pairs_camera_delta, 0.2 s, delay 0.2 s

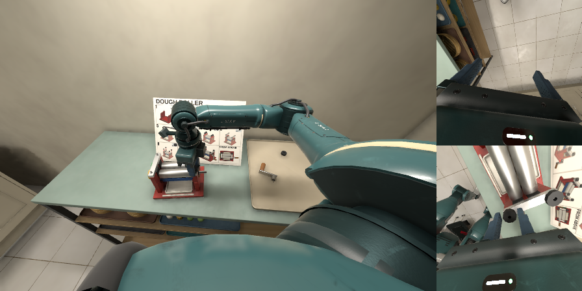R -85 79 508, 0 73 68, 15 -68 72, 34. L -486 285 146, 0 73 69, -48 60 -64, 110. Base. Head -31 43. Camera 560, 0 -73 -69

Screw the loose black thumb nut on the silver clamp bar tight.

R: position x=+0 y=-1 z=+0 rotation rx=-0.4 ry=-37.7 rz=-35.4 | L: position x=+0 y=+0 z=+0 | base forward=+0 left=+0 turn_left=+0.0
